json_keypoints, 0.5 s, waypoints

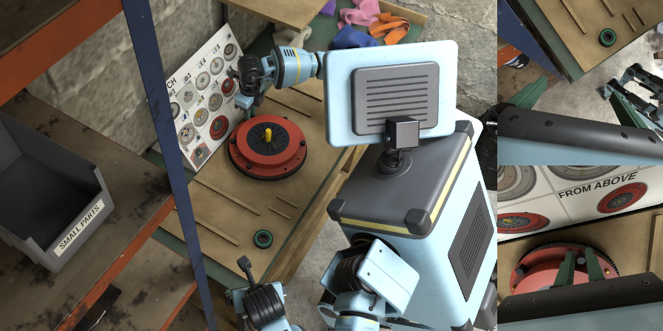R 644 -133 71, 0 0 -100, 2 -100 0, 21. L 289 398 154, 33 -35 -88, -72 -70 0, 110. Base. Camera 89 724 1237, 31 -48 -82, -84 -55 0
{"right": {"points": [643.6, -133.3, 191.5, 643.4, -112.4, 71.6, 644.0, -153.1, 71.4]}, "left": {"points": [248.9, 439.8, 259.6, 241.9, 353.1, 154.4, 335.3, 443.5, 154.0]}, "base": [0.0, 0.0, 0.000]}

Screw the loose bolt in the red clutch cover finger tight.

{"right": {"points": [643.9, -133.6, 191.2, 643.9, -123.0, 71.2, 644.0, -143.0, 71.2]}, "left": {"points": [248.8, 439.8, 259.6, 241.8, 353.1, 154.4, 335.3, 443.5, 154.0]}}
